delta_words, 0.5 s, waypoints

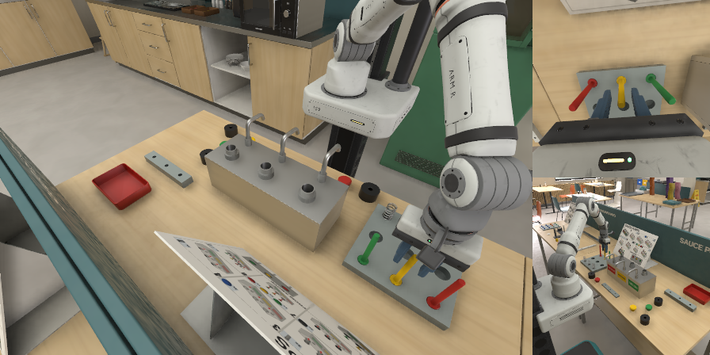R 275 449 216, 0 100 0, -78 0 63, 36. Base. Camera 556, -1 70 72, 100 2 0

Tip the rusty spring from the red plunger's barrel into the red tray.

R left 5 up 73 away 7 tipaway 1 cw 2 tipright 2 open 14 B500500500
